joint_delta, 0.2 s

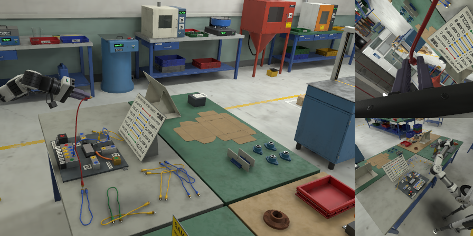R joints -13 115 71 86 -50 -97 48, 847 -258 504, 89 12 -44, -44 45 -78, 12. Torso joints 631. Base. Camera 759 -1545 1003, 34 84 -43, 93 -35 5

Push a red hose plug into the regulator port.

R500500500500500500500488 B500500500
